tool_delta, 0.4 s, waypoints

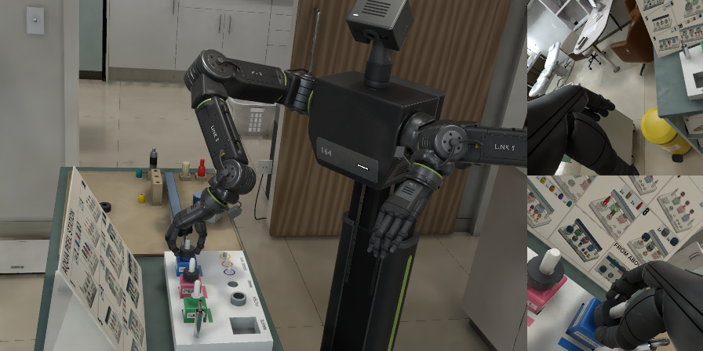R -92 739 1271, 0 100 0, -99 0 -15, 33, tips 12 16 105, 21 61 105, 5 62 105, -8 35 47, -18 35 43. L 290 547 1041, 0 100 0, 70 0 72, 81, tips 13 10 103, 18 -89 104, 3 -90 105, -11 -90 102, -24 -88 86. Base. Camera 836, 4 39 92, 99 -11 0

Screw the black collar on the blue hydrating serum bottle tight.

R499499500500499389512t500494500i499506500m500506500r500499505l500499504 L501500500 B500500500
